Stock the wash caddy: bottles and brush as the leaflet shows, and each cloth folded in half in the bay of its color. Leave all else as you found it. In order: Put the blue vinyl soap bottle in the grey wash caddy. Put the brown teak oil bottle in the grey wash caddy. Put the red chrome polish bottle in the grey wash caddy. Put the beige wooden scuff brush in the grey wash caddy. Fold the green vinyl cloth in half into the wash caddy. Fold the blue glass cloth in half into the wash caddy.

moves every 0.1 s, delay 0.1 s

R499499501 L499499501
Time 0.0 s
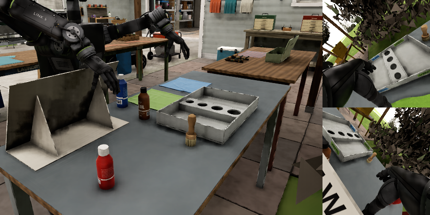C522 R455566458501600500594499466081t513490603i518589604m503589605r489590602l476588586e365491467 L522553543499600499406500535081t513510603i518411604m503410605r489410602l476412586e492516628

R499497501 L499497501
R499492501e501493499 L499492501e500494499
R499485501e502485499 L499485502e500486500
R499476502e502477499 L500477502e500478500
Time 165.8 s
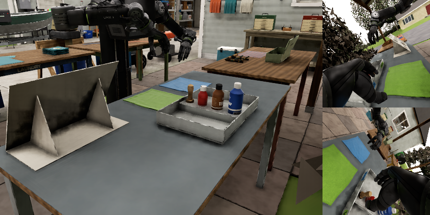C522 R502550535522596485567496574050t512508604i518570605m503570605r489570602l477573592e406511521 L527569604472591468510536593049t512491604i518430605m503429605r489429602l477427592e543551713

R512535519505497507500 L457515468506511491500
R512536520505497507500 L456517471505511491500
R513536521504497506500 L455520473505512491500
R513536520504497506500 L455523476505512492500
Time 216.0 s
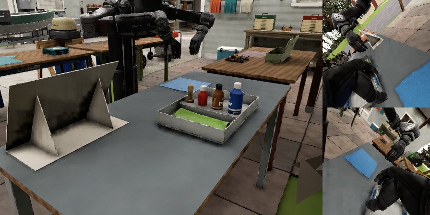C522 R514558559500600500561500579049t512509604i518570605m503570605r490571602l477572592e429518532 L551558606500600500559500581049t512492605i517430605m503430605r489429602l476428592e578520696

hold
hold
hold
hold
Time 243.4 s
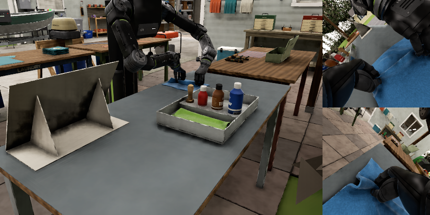C522 R531612644502600502558498581002t514535603i518549605m503549605r489545603l477547592e470564567 L561608621498600499560502580000t516460602i519448607m505452605r489458602l477456592e569539708

R499490500 L498493500
R499485501 L497490500
R499478501 L497485500
R499474500 L497481500e505489502
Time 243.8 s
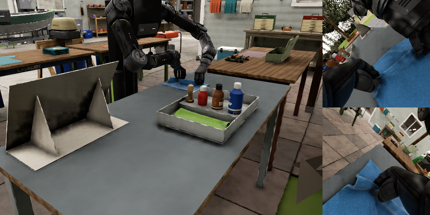C522 R531609644502600502558498581002t514535603i518549605m503549605r489545603l477547592e470563567 L561606621498600499560502580000t516460602i519448607m505452605r489458602l477456592e569539708

R500472499 L499478499
R500472499e509490492 L500476498
R501473498 L502475498
R502473497 L503473497
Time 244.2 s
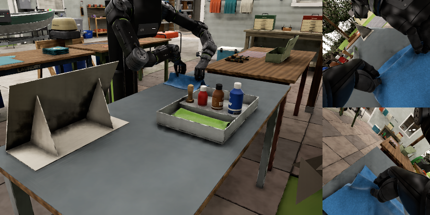C522 R531599644502600502558498581002t514535603i518549605m503549605r489545603l477547592e473560565 L561598620498600499560502580000t516460602i519448607m505452605r489458602l477456592e571534709

R503473497 L504472497
R504474496 L504470496
R505474496 L504471496
R505474495 L505472495
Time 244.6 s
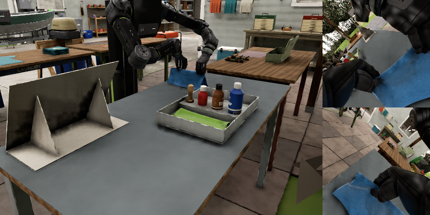C522 R533592643502600502558498581002t514535603i518549605m503549605r489545603l477547592e476558563 L562590620499600499560502580000t516460602i519448607m505452605r489458602l477456592e572532710

R506474495 L506474494
R507474494 L507475493
R507475494 L508475493
R508475493 L509474493
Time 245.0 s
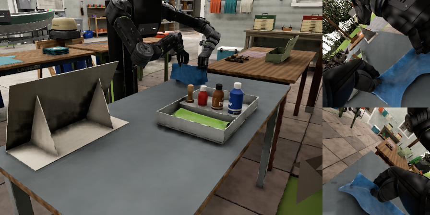C522 R535583641502600502558498581002t514535603i518549605m503549605r489545603l477547592e479554562 L565582618498600499560502580000t516460602i519448607m505452605r489458602l477456592e574529709

R508475494 L508474494
R508475495e514480492 L507475495
R507474496e515475489 L506475495
R505474496e514474489 L505475496
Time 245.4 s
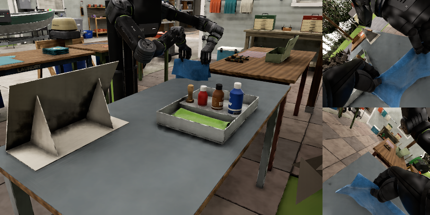C522 R539574639502600502558498581002t514535603i518549605m503549605r489545603l477547592e484547559 L568573616498600499560502580000t516460602i519448607m505452605r489458602l477456592e575525707

R504477496e511478491 L504477496
R502480497e509481492 L503481497
R501485498e507483493 L502486497
R500490499e505485493 L501490498
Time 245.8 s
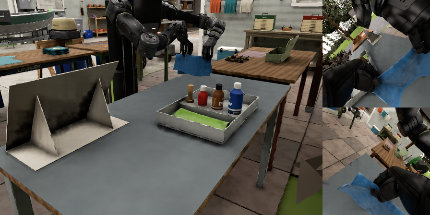C522 R540568638502600502558498581002t514535603i518549605m503549605r489545603l477547592e487542557 L570567615498600499560502580000t516460602i519448607m505452605r489458602l477456592e576523706

Re503490495
L499497500
hold
R498499500
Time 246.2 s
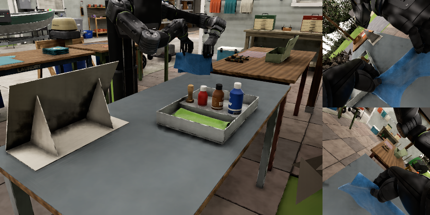C522 R540566638502600502558498581002t514535603i518549605m503549605r489545603l477547592e489538556 L570565614498600499560502580000t516460602i519448607m505452605r489458602l477456592e576522706

hold
hold
hold
hold
